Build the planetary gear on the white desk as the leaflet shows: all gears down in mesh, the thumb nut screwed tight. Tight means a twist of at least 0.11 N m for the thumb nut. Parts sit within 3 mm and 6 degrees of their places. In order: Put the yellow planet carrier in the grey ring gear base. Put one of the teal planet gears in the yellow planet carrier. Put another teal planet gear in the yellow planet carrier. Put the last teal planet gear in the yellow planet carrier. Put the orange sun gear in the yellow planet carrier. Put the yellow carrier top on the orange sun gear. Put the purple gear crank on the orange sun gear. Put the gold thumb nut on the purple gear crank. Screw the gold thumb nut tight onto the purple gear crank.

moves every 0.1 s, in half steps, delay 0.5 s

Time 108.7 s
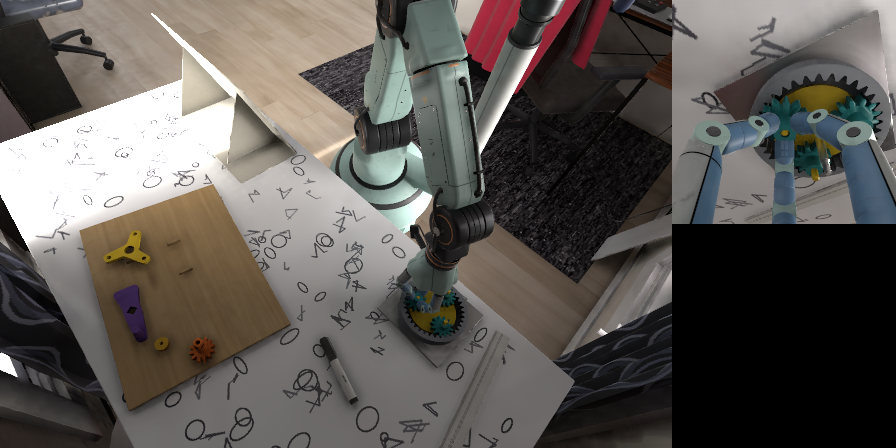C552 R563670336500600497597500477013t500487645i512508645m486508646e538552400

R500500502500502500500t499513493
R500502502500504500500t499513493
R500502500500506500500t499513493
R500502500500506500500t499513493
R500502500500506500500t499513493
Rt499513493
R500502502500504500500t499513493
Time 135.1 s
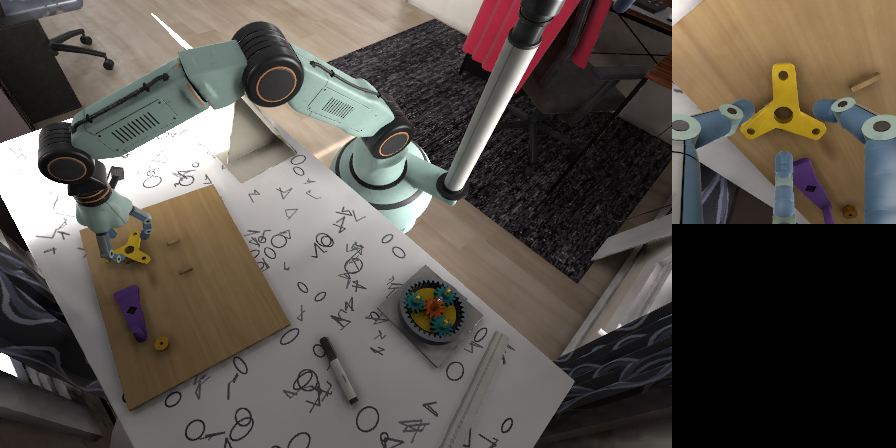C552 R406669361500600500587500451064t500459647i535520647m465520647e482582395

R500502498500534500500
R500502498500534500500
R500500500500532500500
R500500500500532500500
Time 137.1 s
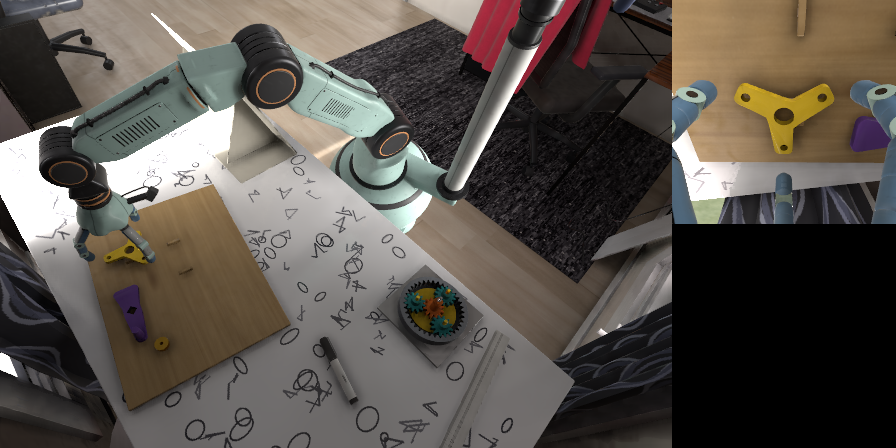C552 R406670361499600501503501400122t500431647i560534646m440534646e482583395

R500508500
R500516500
R500520500
R500518500
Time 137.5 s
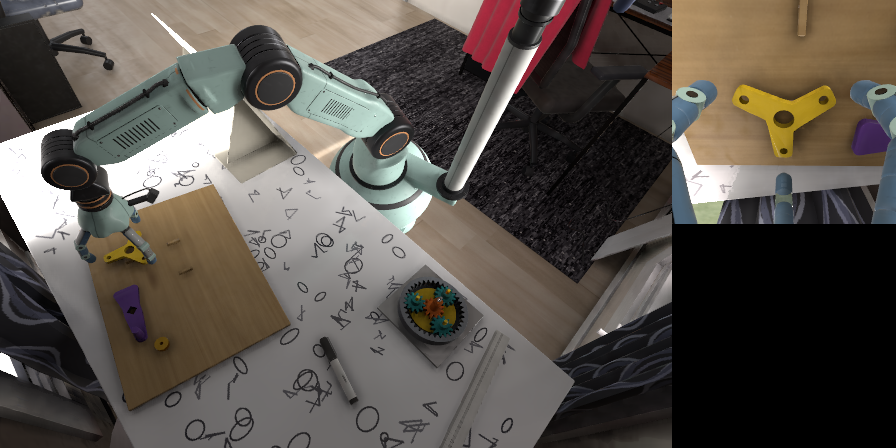C552 R406672361499600500503501400122t500431647i560534646m440534646e482583395

R500514500
R500508500
R500506500
R500506500
hold
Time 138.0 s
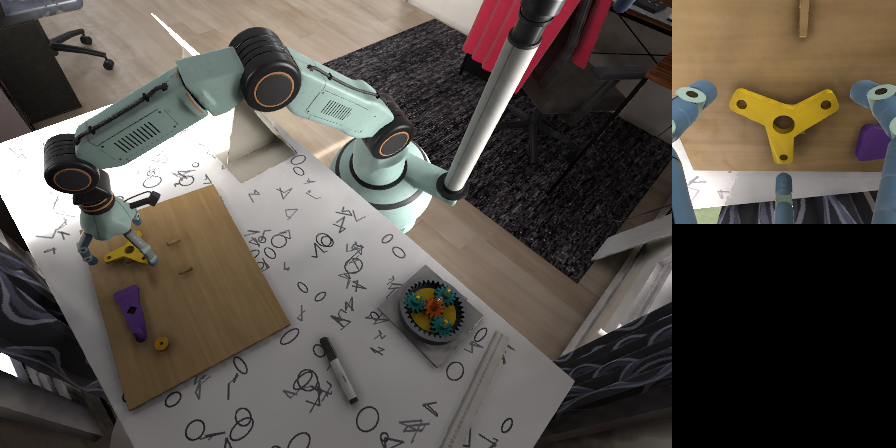C552 R406674361499600501503501400122t500431647i560534646m440534646e481584394

R500502500
hold
hold
Rt500508500i494497500m506497500
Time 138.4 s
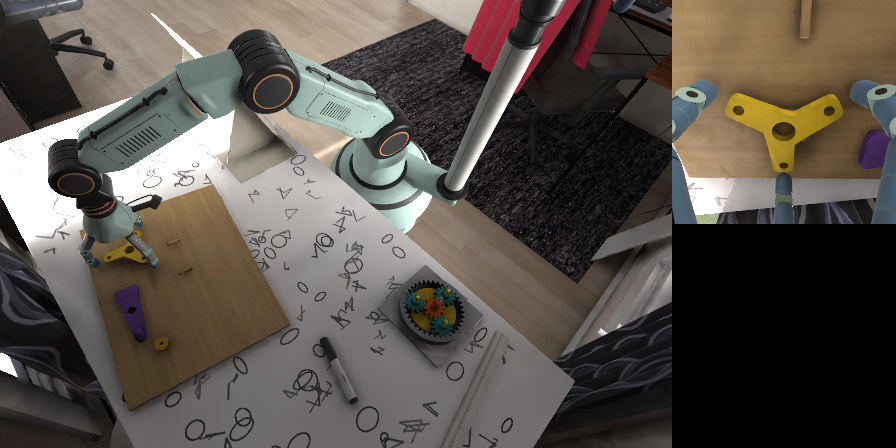C552 R406677361499600501503501400122t500431647i560534646m440534646e481585394

Rt500514500i489494500m511494500
Rt500512500i489494500m512493500
Rt500507500i489494500m511494500
Rt500495500i498499500m502499500
Rt500497501i494497501m506496501
Rt500502501i490495501m510494501
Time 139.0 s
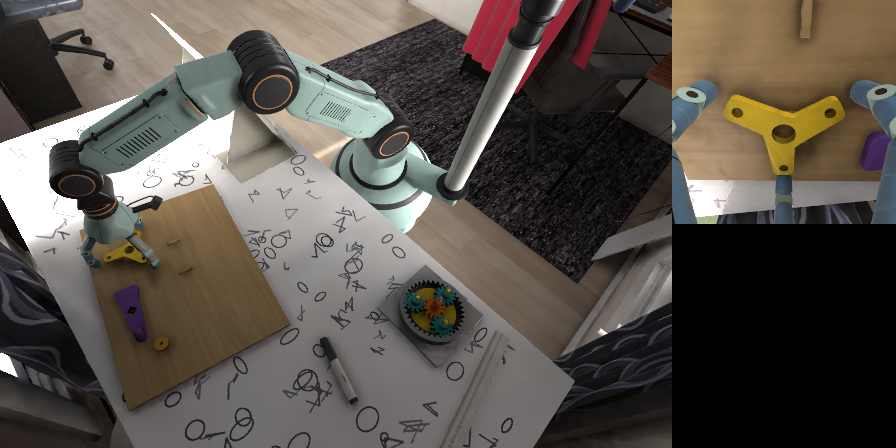C552 R406677361499600500503501400120t500432647i559534646m441534646e481585394

Ri489494500m511494500
Rt500511499i488492499m512493499
hold
hold
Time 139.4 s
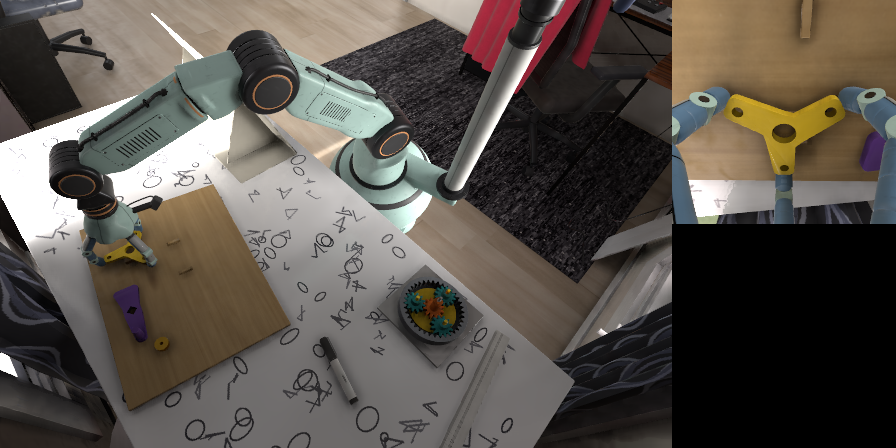C552 R406677361499600500503501400102t500441647i551529646m449529646e481585394

Rt500509500
hold
Rm511493499
hold
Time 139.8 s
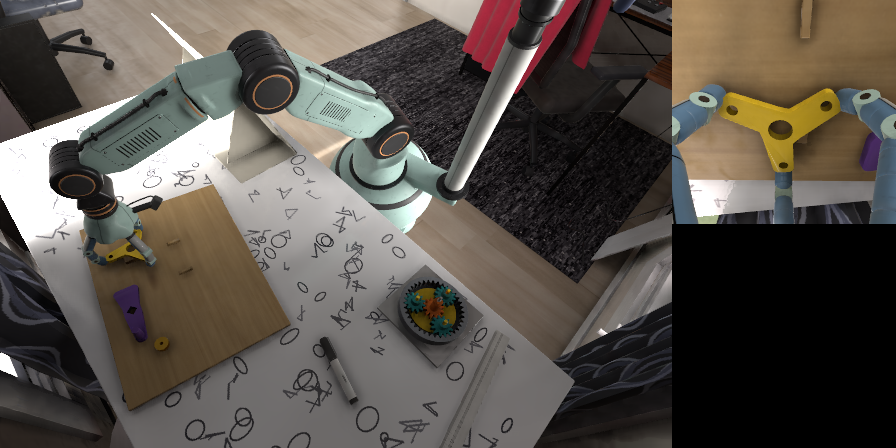C552 R406677361499600501503501400098t500439647i548527647m452527647e481585394

R500498500
R500494500
R500490500i489493499m510492499
R500488500
R498488500
hold
R500498500
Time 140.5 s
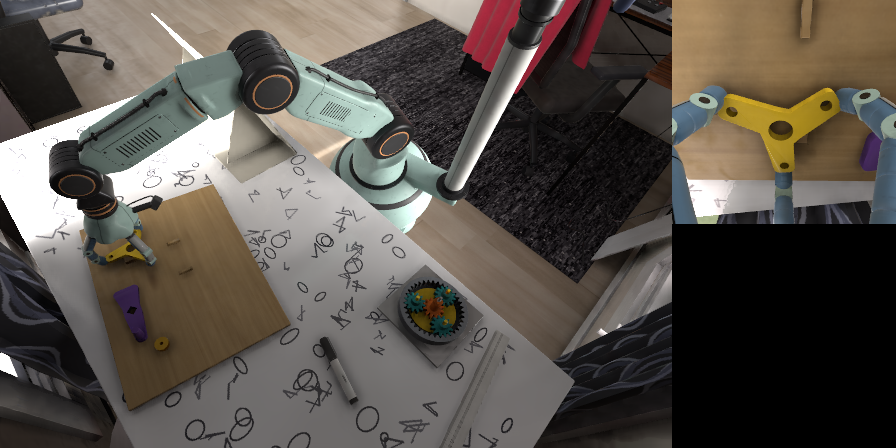C552 R406677361499600501503501400097t500439646i548527647m453527646e481585394

hold
hold
R508490499i490492499
R516476499
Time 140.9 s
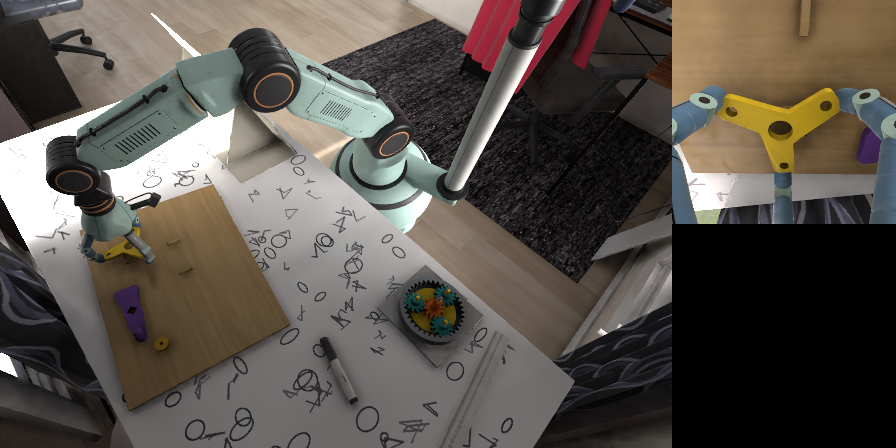C552 R405675361499600500503500400097t500439646i548527647m452526646e481584394

R524462498
R532454497
R538446496
R544444496500500498500
R553456491500496498500
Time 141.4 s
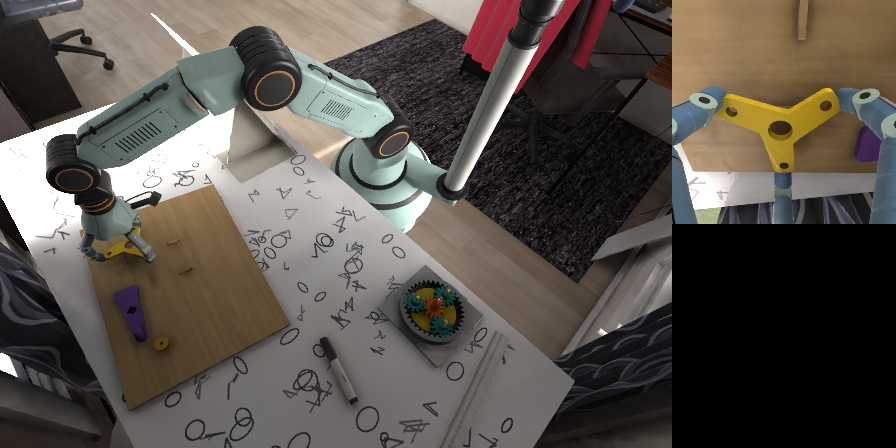C552 R407673361499600500503500400097t500439646i548526647m452526646e482583394

R561472488500490498500t500509501m509492500
R569484487500486498500
R573492487502484500500
R575496485502484500500
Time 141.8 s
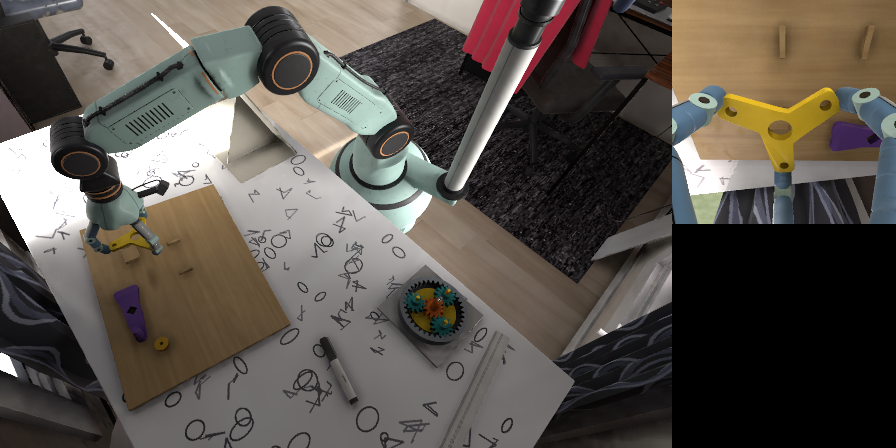C552 R414663360499600500503500400097t500439646i548526647m453526646e488576396

R575496483500484498500
R575496485500482498500
R575498485500482498500
R577498485500484498500
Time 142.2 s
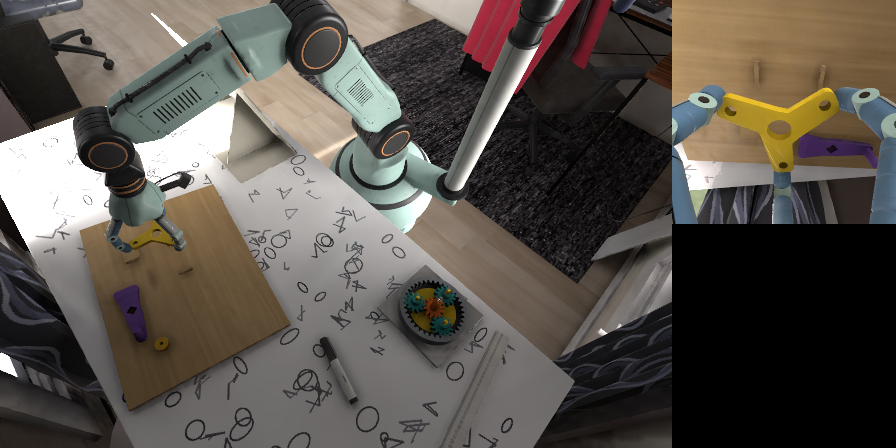C552 R428657358499600500511500401098t500438647i548526646m452525647e499567397

R575500485500484500500
R577500487500482500500i491492499m509493499
R577498489500482498500
R577498487500484498500
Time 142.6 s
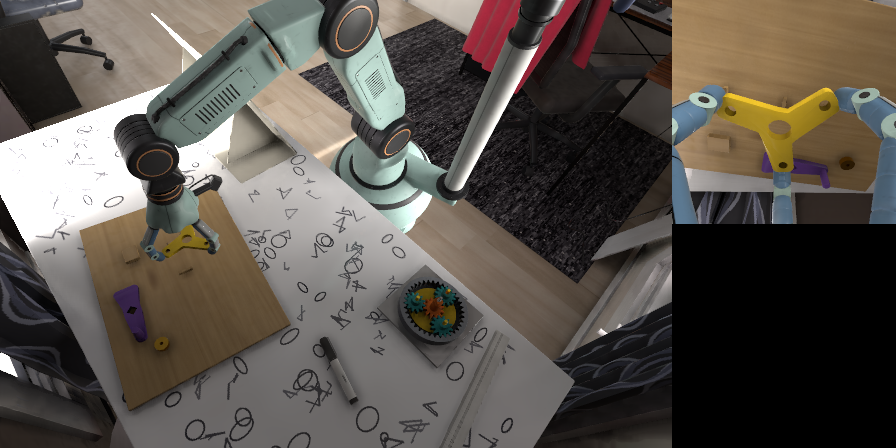C552 R444656355499600500524501403098t500438647i548526646m452525647e509560399

R575498485500484498500
R575498487500484498500
R577498487500484498500
R577498485500484498500
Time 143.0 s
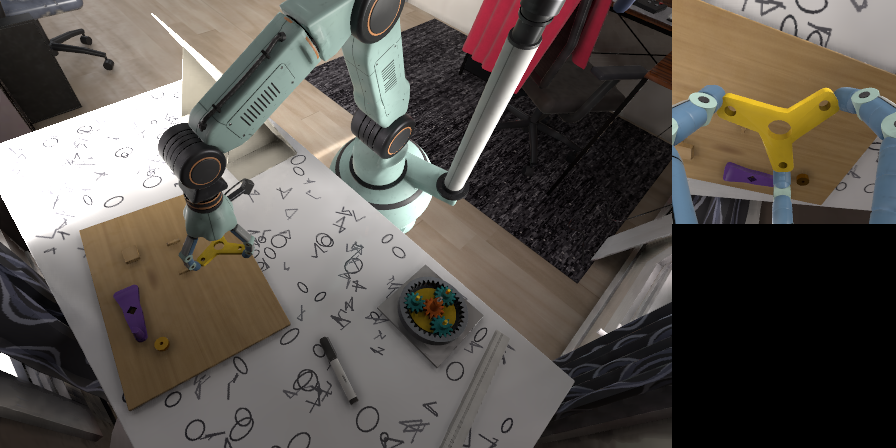C552 R461656352499600500536501407098t500438647i548525646m452525647e519555403

R575498485500484498500
R575498487500482498500
R577496487500482498500
R577496487500484500500
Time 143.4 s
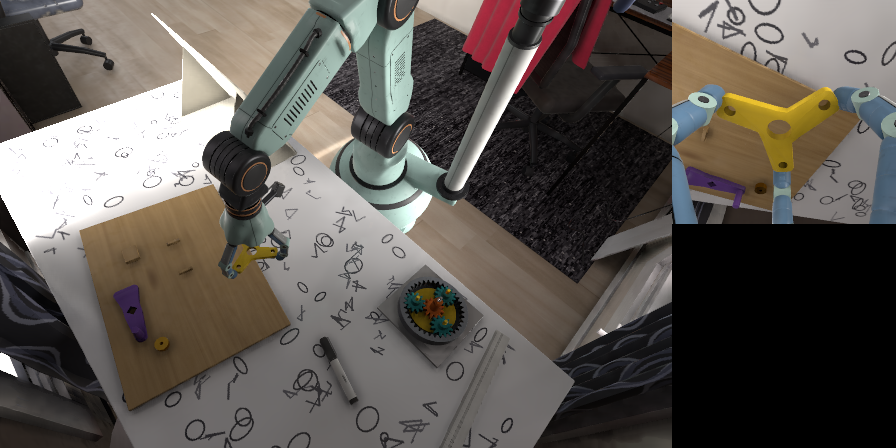C552 R478656349499600500547500412097t500438647i548525646m452525646e526552407

R577500485500484498500
R577500485500482498500
R575500487500484498500
R575500487500484498500
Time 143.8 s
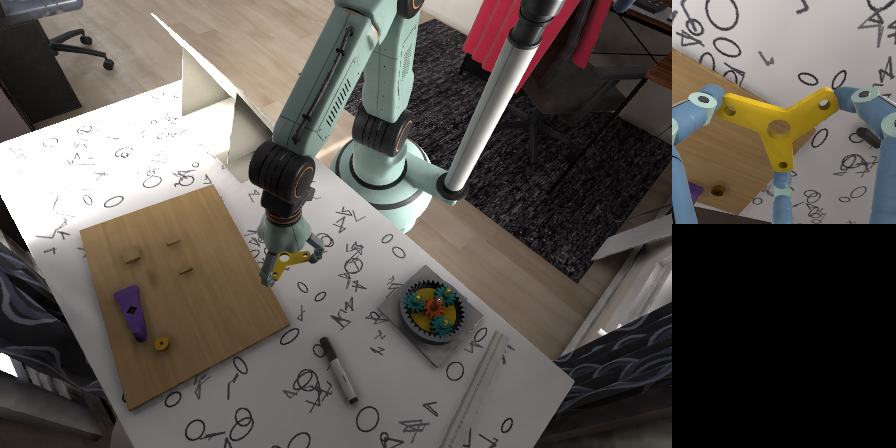C552 R495656346500600500558500419097t500438647i548525646m452525646e531550411

R575500485500482498500
R575500485500482498500
R575500487500484498500
R577500487500484498500
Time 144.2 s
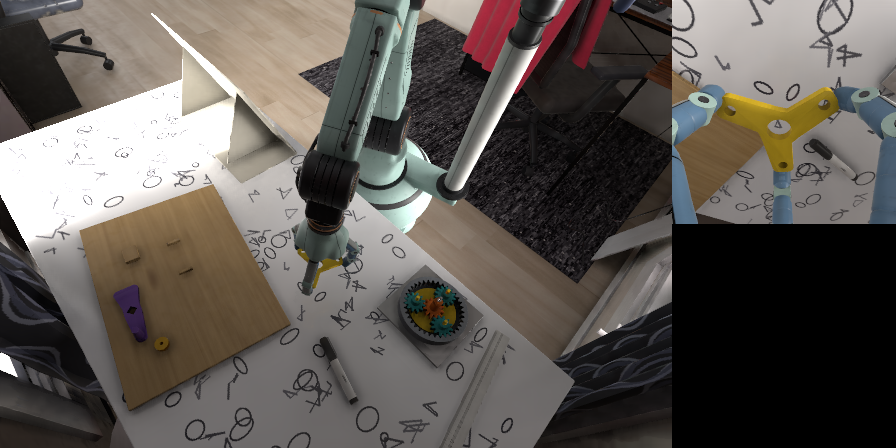C552 R511655343499600500568501427097t500438647i548525646m452525646e533549414

R579500485500484498500
R577500485500484498500
R577500485500482498500
R575498487500482498500m507493499
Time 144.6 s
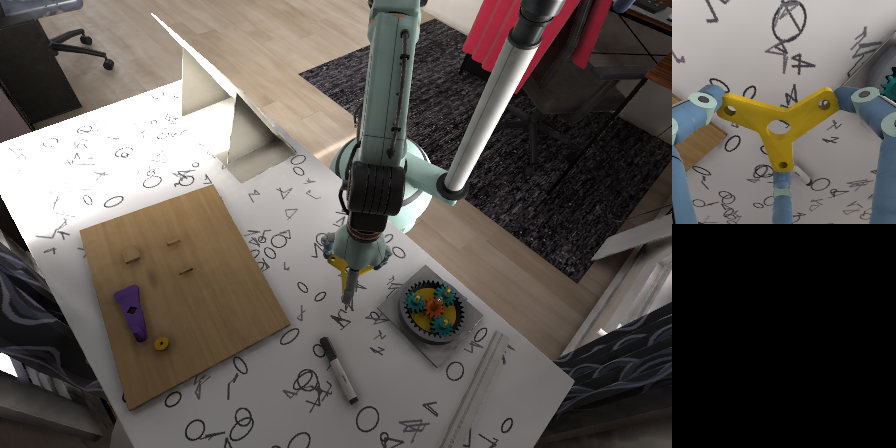C552 R528655340499600500577501436097t500438647i548525646m452525646e533548415

R575498487500484498500
R575498487500484498500
R575498487500484498500
R569502487500484498500
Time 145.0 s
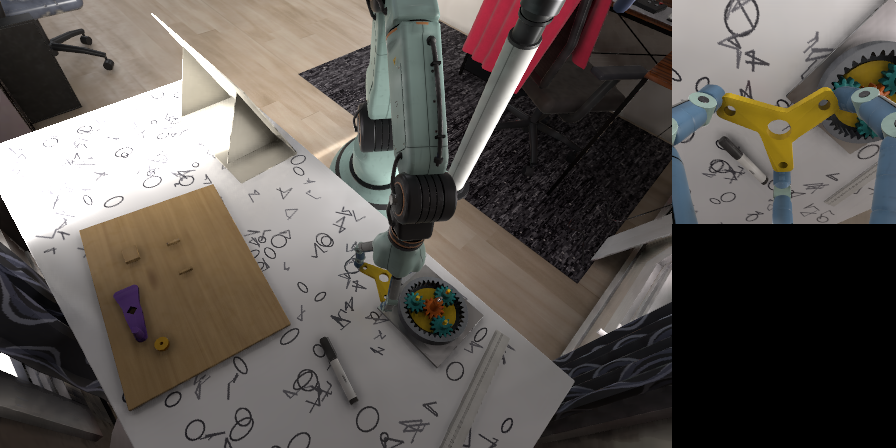C552 R545655337499600500584501446098t500438647i548525646m452525646e534549412

R561510490500484498500
R545524492500488498500
R528536495
R512538499
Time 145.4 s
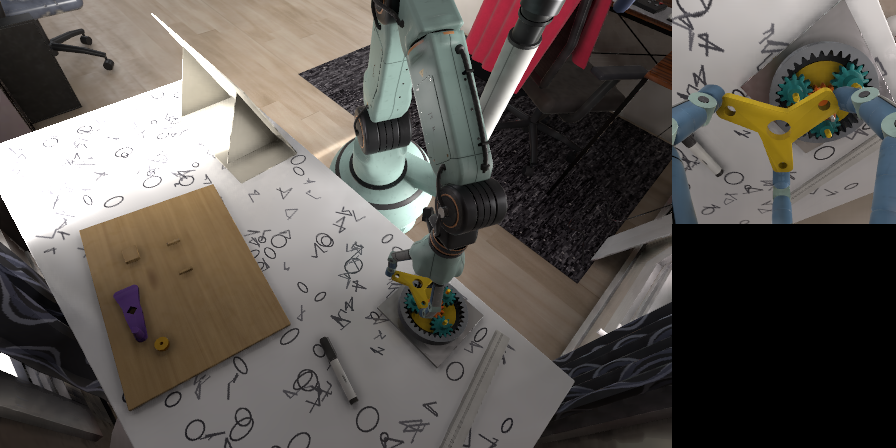C552 R562655334499600500590501457098t500438647i548525646m452524646e536550407

R504530500
R502518500
hold
hold
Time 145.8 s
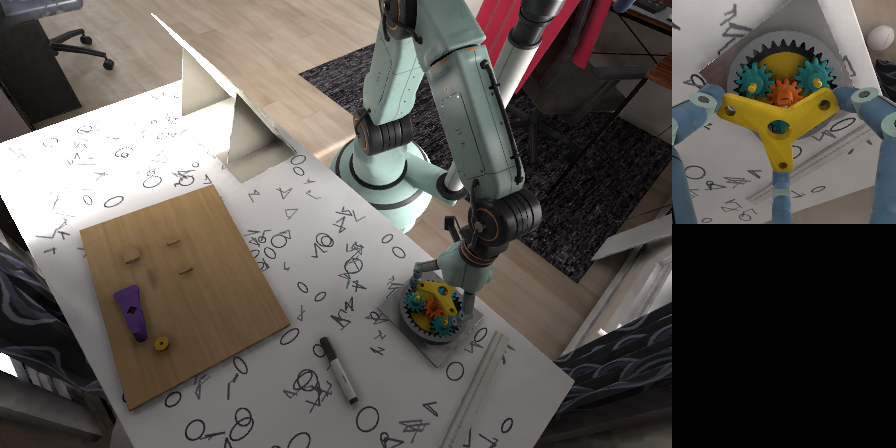C552 R573658332500600500594500466098t500438647i548525646m452524646e540552400

hold
hold
R498502498
R498504498500500502500
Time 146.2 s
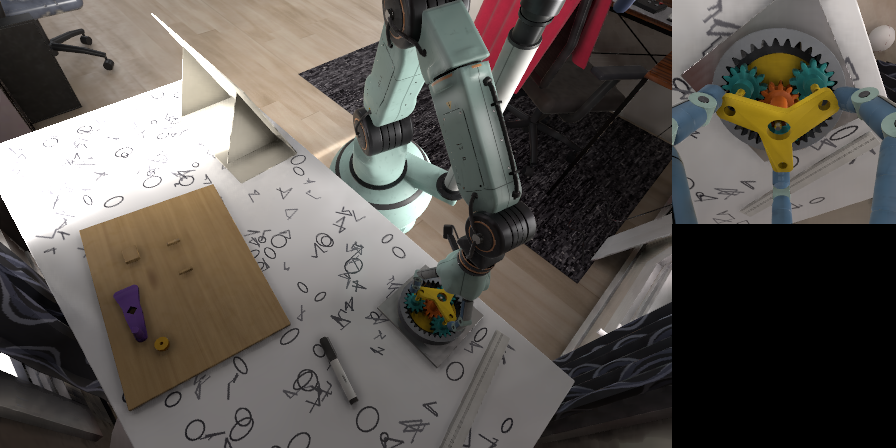C552 R574664332500600500594500466098t500438647i548525646m452524646e541554397

R500506500
R500506500
R500506500
R500508500
R500508500
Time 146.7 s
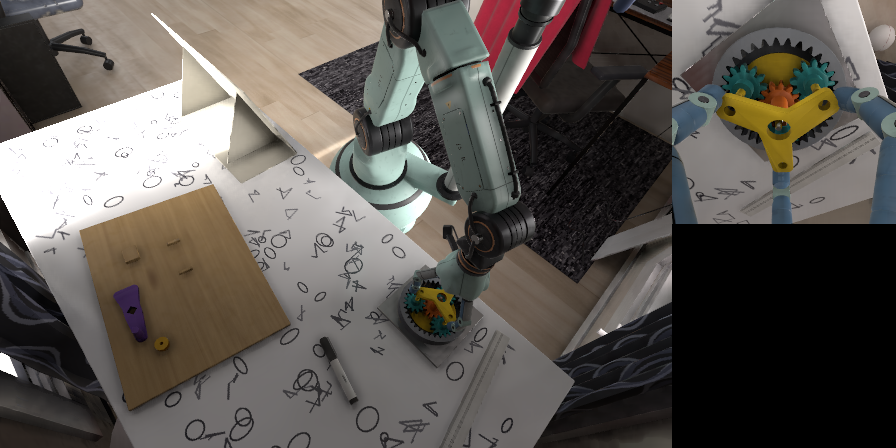C552 R574664332500600500594500466098t500438647i548525646m452524646e541554397

R500508500
R500506500
R500506500
R500506502
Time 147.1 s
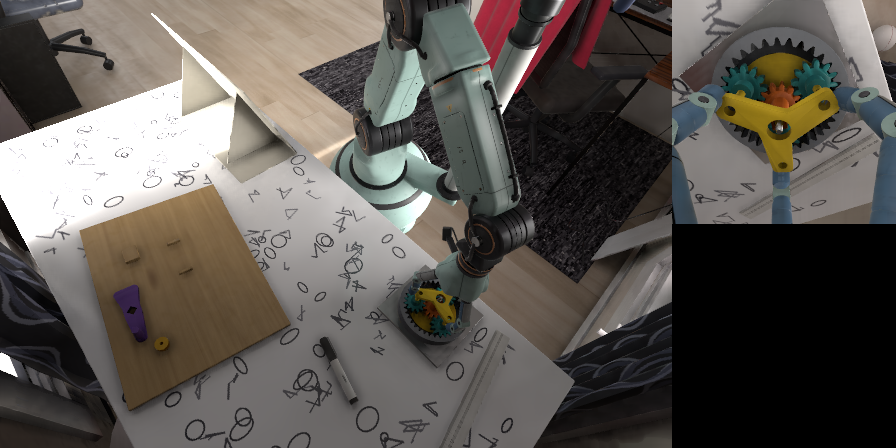C552 R574666332500600500594501466098t500438647i548525646m452524646e542554396

R498506502
R498506500
R500506500
R500506500
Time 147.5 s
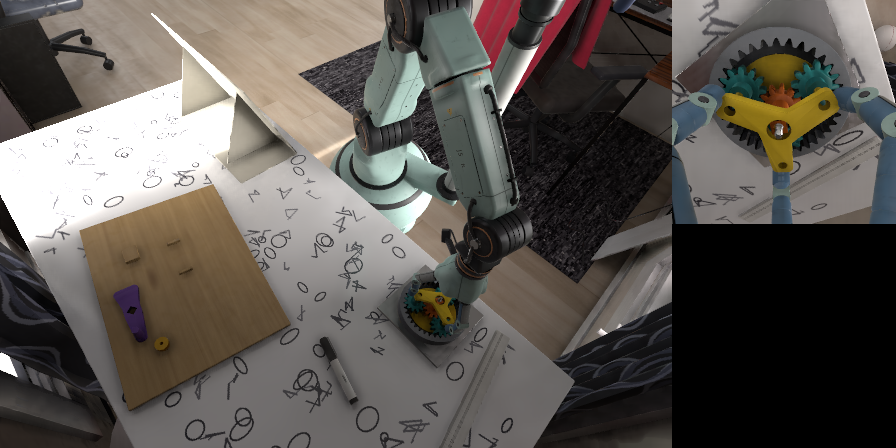C552 R574667332499600500594501466097t500438647i548525646m452524646e542554395

R500506500
R500508500
R500508500
R500506500
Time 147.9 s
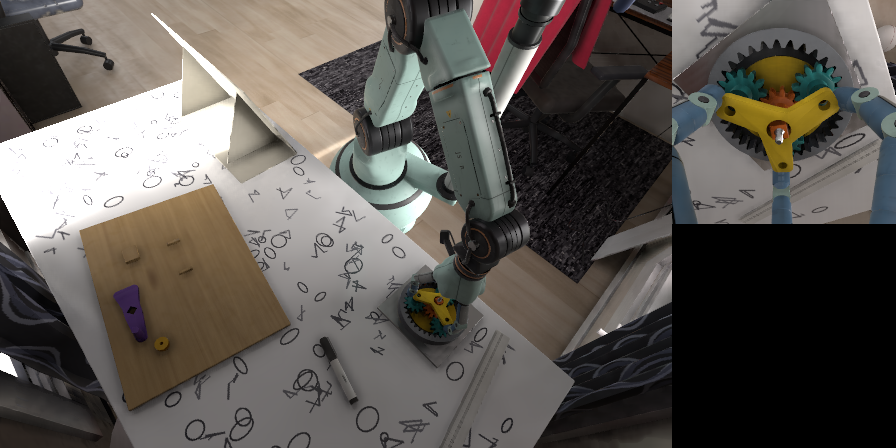C552 R574669332499600500594501466097t500438647i548525646m452524646e542555394

R500504500
hold
hold
Rt500508501i493495500m506496500
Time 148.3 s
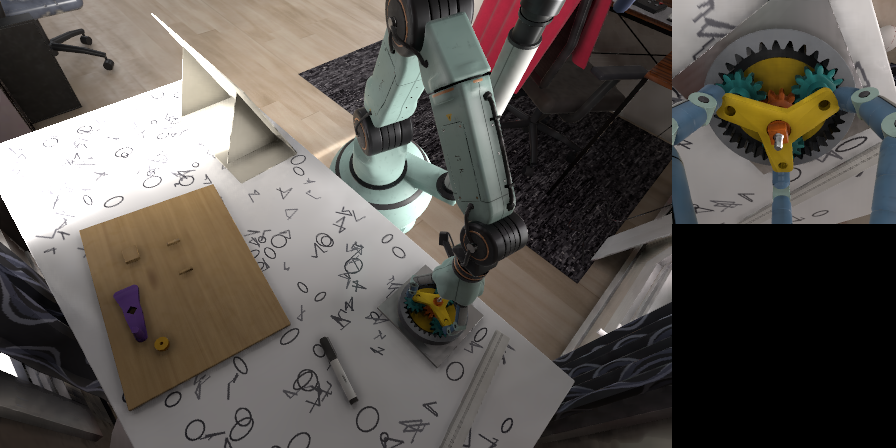C552 R574670332499600500594501466098t500438647i548525646m452524646e542555394

Rt500503500i498498500m502499500
Rt500499500i501500500m499501500
Rt500497500i503501500m497501500
Rt500495500i504502500m495502500
Rt500490499i512508500m489508500
Rt500496500i509508500m491508500
Rt500499500
Rt500503500i501502500m499503500
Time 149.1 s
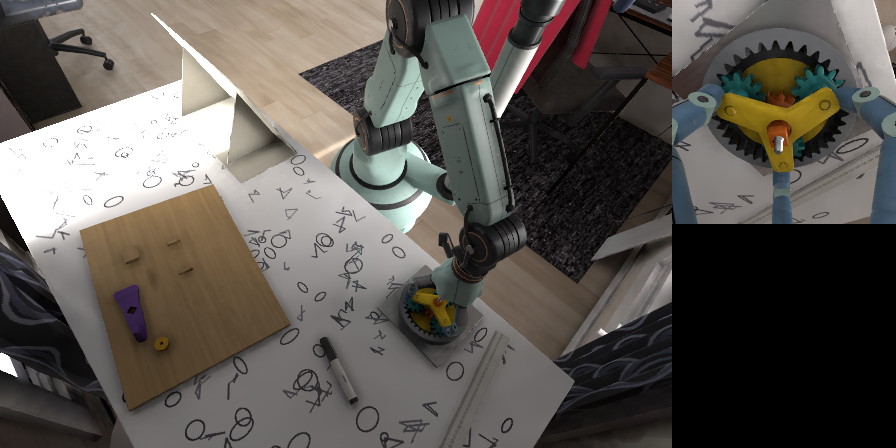C552 R574671332500600500594501466100t500437647i549525646m451525646e543555393

Rm500501500
hold
Ri499500500
hold
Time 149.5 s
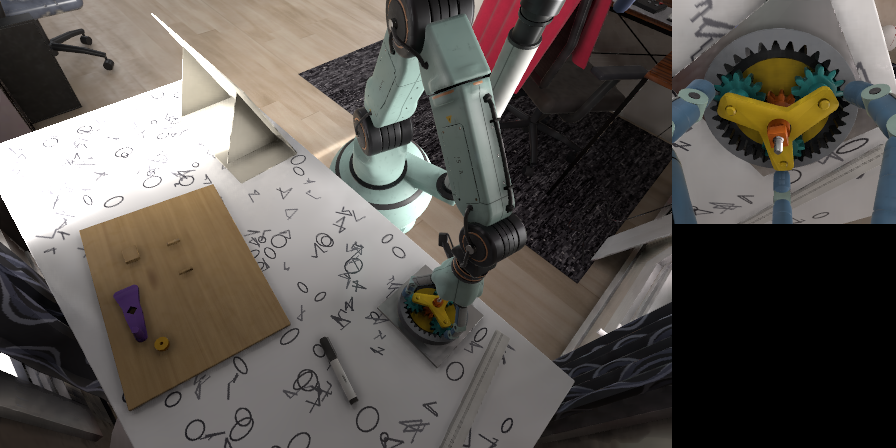C552 R574671332499600500594501466120t500428646i558532647m442531647e543555393

hold
R500486500
R500470500
R496454498
R490446499t500501500i499500500m501500500
R474452498t500505501i494497501m507497501
R453464494t500505500i496498500m505498500
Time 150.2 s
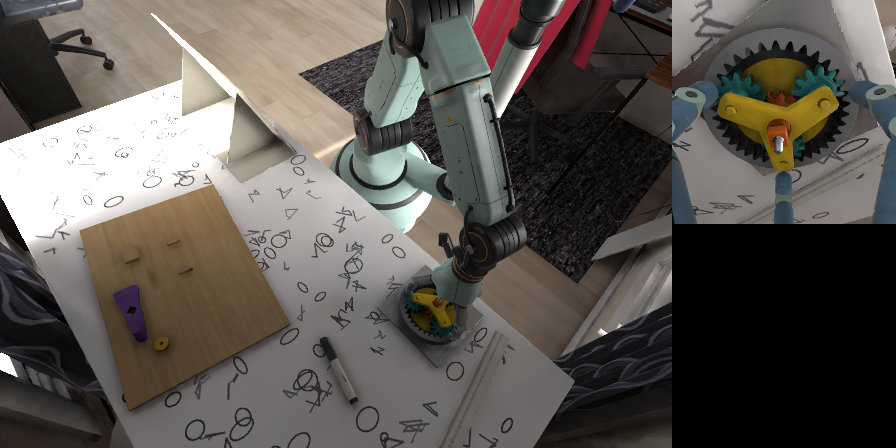C552 R574671332499600500594501466120t500432646i559534647m441534646e543555393

R431480492500502500500t500504500i496498500m504498500
R417492492t500502500i497498500m503498500
R413498492500502500500t500502500i496498500m503498500
R411502492500502500500t500508500i496498500m504497500
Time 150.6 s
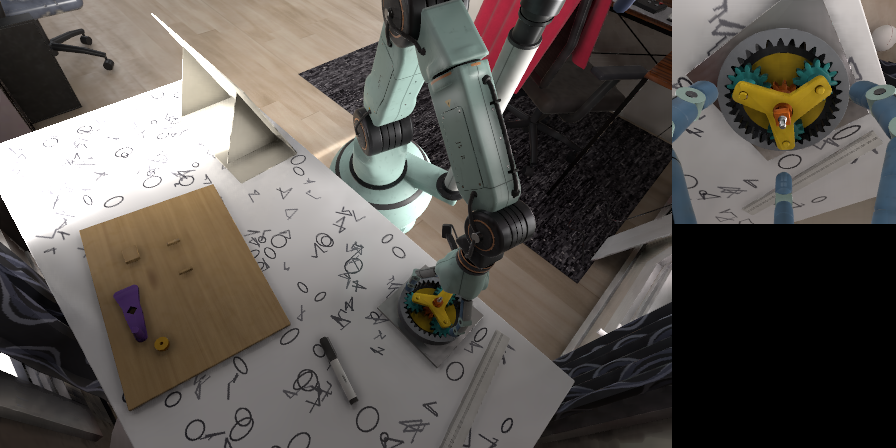C552 R573662332500600500594501466120t500432646i559534647m441534646e541553398

R413502490500502502500t500504500i496498500m504497500
R411500488500504502500t500508500i496498500m504497500
R411500488t500506500i496498500m504498500
R413500490t500507500i496497500m504498500
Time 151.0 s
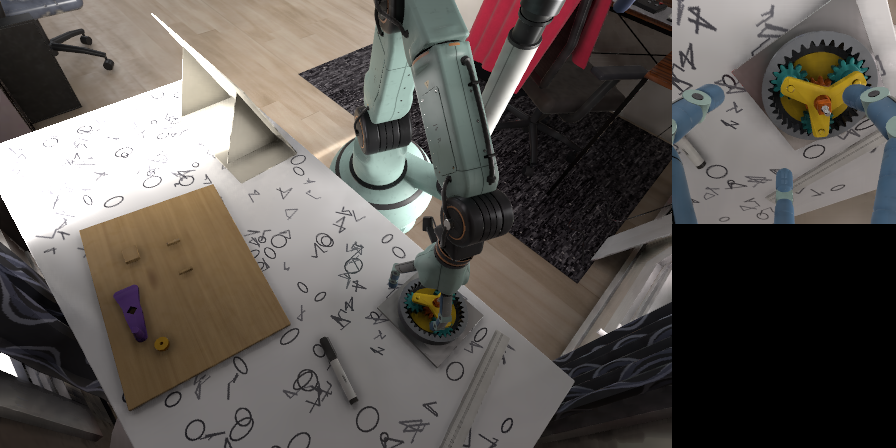C552 R559657331500600500594500465109t500437646i554531647m447531647e537551403

R413502490500502502500t500506500i496497500m504498500
R413500490t500507500i491495500m504498500
R413502490500502502500t500504500i496498500m504497500
R413502490498504502500t500504500i492495500m509495500
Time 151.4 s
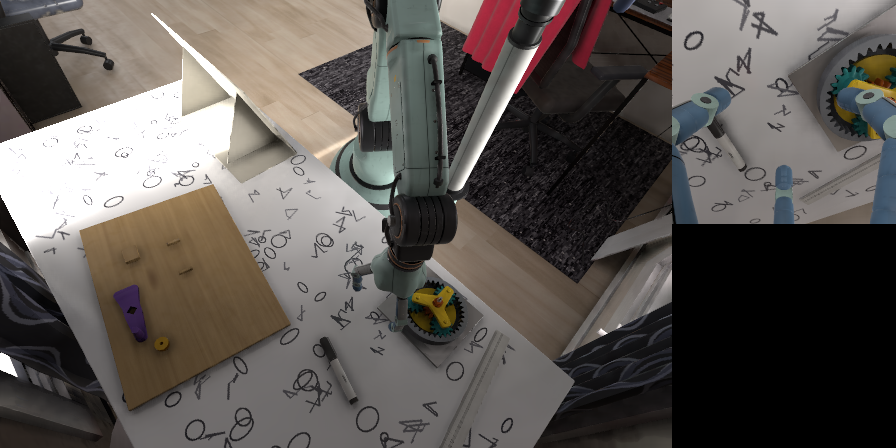C552 R540657328501600500593500463098t500443647i549529647m451528647e534551404

R413502490t500505500i496497500m504497500
R413500492500502502500i496497500m508495500
R411500492t500505500i495498500m504498500
R411504492500502502500t500505500i495498500m509495500
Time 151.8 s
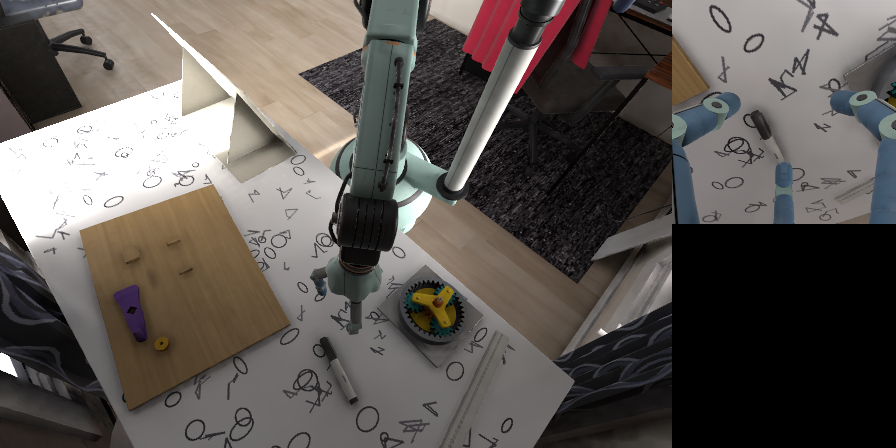C552 R521657326501600501593499462084t500452647i544525647m456526647e531553401

R411504490t500505500i495498500m505498500
R411504490500504502500t500510500i495497500m505497500
R411502490t500505500i495497500m505497500
R411498490498502500500t500505500i491494500
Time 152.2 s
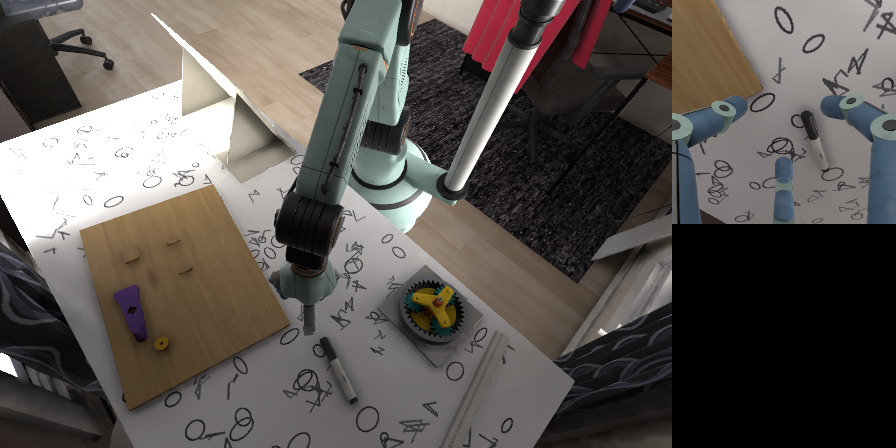C552 R502657324501600500592499460070t500457647i538521647m462522647e527555397

R413498490498502500500t500505500i495497500m505497500
R413500490i495497500m505497500
R411502488500502502500t500505500i495497500m505497500
R411504490500504502500t500505500m505497500
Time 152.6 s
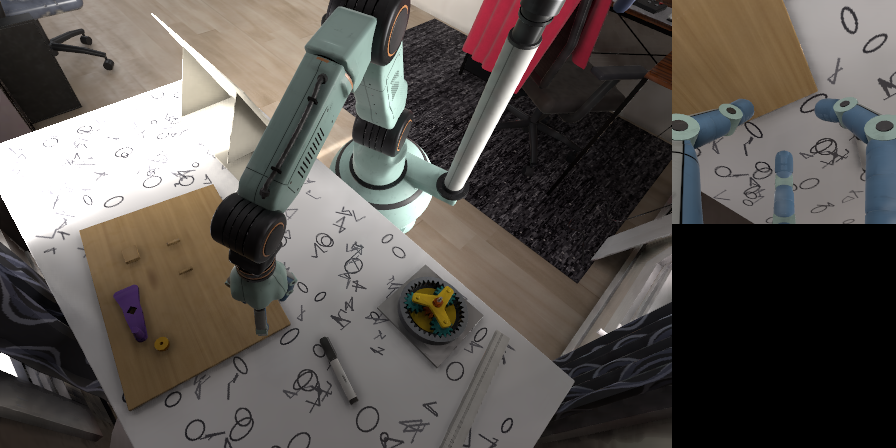C552 R482658322501600500591500459057t500464647i532519647m469518647e520560391

R411506490t500506498i492496497m507496497
R413506488500502502500t500502500i498499500m502499500
R414506486500504502500
R416508486i502501501
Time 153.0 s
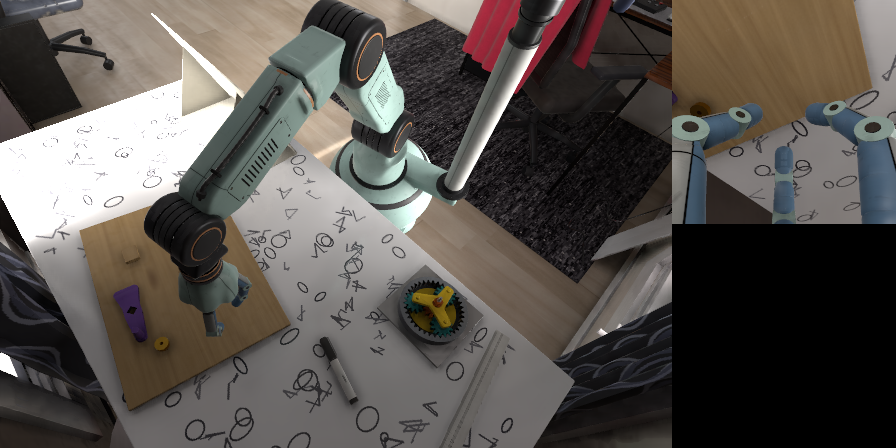C552 R463657319501600500591499458042t500471647i525515647m475515647e511567386

R425514489498502500500
R441520493
R463526495
R482528496
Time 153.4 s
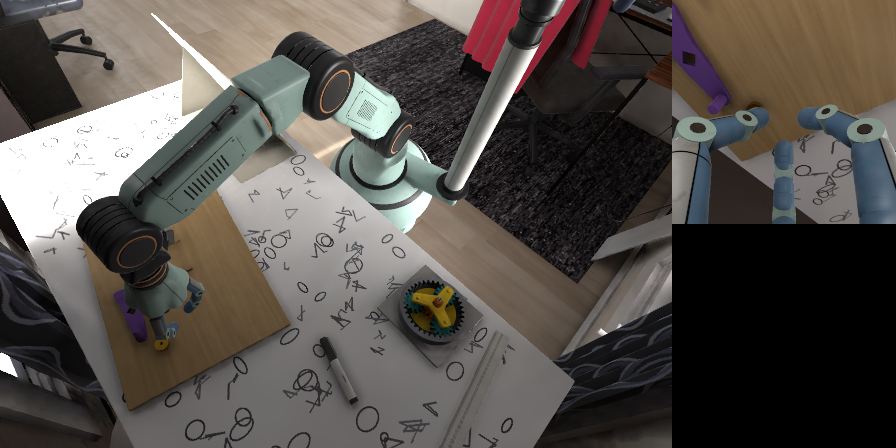C552 R443658317501600500590499456028t500477646i519511646m481511645e500578380

R494518499
hold
hold
hold
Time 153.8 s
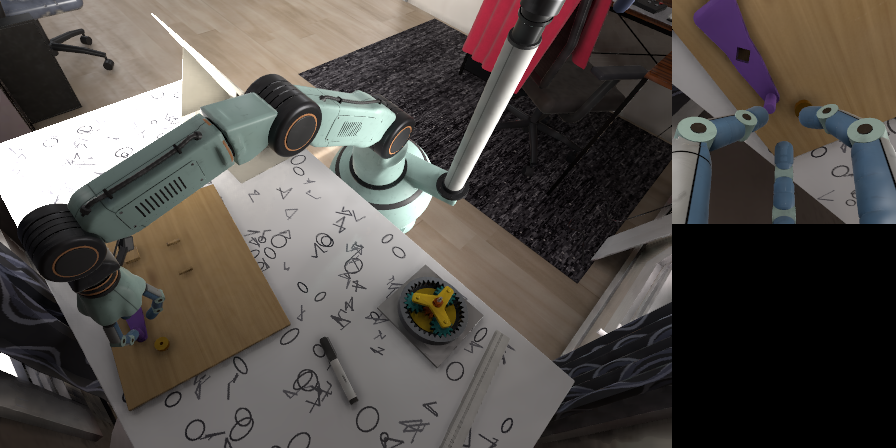C552 R427661315501600500589499454032t500476647i520512647m479512647e489593375

R498510498
R498520500
R500526500
R500524502502502502500
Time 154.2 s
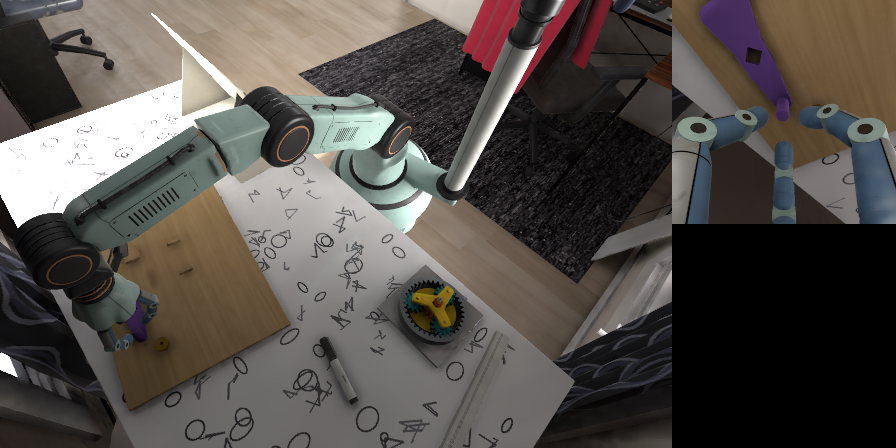C552 R425665314501600500589499454032t500476647i521512647m479512647e487596375

R498522502
R500522502
R500520502
R500516500
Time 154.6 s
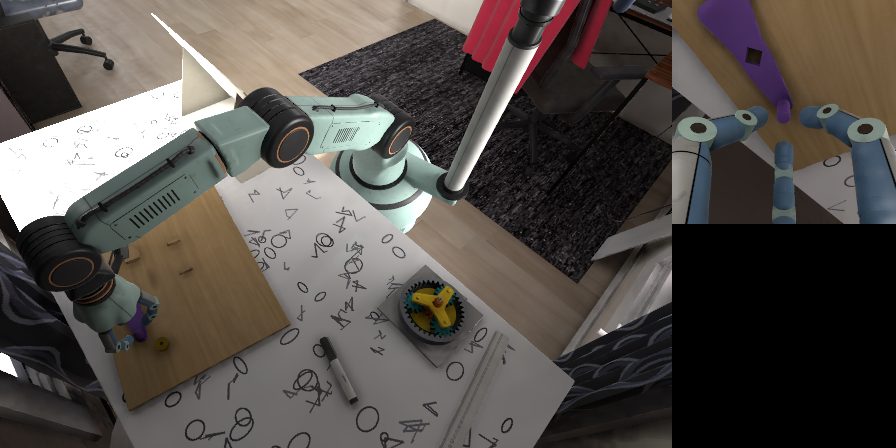C552 R425667314501600499589499454032t500476647i521512647m479512647e487597374

hold
hold
R500500500
hold
